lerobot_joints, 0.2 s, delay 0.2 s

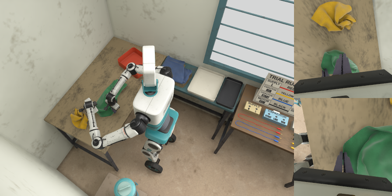R joints 76 2 -101 81 74 -77 6, 423 51 815, 5 -1 -100, 97 -23 5, 5. L joints 62 41 -62 97 69 -73 -68, 560 131 934, 32 -34 -88, 81 -38 44, 3. Torso joints 399. Base. Camera -322 742 2596, 26 -45 -85, -90 -43 -4
{"right_j1.pos": 75.9, "right_j2.pos": 2.0, "right_j3.pos": -100.7, "right_j4.pos": 81.4, "right_j5.pos": 74.2, "right_j6.pos": -77.2, "right_j7.pos": 6.2, "right_grip.pos": 4, "left_j1.pos": 61.6, "left_j2.pos": 41.0, "left_j3.pos": -61.9, "left_j4.pos": 97.3, "left_j5.pos": 69.0, "left_j6.pos": -72.7, "left_j7.pos": -68.3, "left_grip.pos": 2, "t1.pos": 399.2, "forward.pos": 0.0, "left.pos": 0.0, "turn_left.pos": 0.0}

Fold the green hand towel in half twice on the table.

{"right_j1.pos": 76.1, "right_j2.pos": 2.3, "right_j3.pos": -100.2, "right_j4.pos": 81.9, "right_j5.pos": 74.4, "right_j6.pos": -77.6, "right_j7.pos": 7.4, "right_grip.pos": 3, "left_j1.pos": 61.8, "left_j2.pos": 41.0, "left_j3.pos": -61.8, "left_j4.pos": 97.1, "left_j5.pos": 69.4, "left_j6.pos": -72.8, "left_j7.pos": -69.2, "left_grip.pos": 0, "t1.pos": 399.3, "forward.pos": -0.1, "left.pos": 0.0, "turn_left.pos": 0.0}
